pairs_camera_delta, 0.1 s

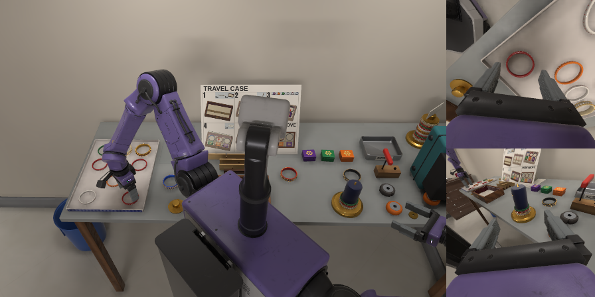R 597 223 1139, -69 -34 64, 71 -51 49, 94. L -366 165 1325, 3 70 71, -68 -51 53, 81. Base. Camera 1858, -2 -70 -71

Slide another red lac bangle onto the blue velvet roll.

R: position x=+1 y=+1 z=+0 rotation rx=+0.0 ry=+0.0 rz=+0.0 | L: position x=+1 y=+8 z=+9 rotation rx=+0.1 ry=-0.2 rz=+0.3 | base forward=+0 left=+0 turn_left=+0.0
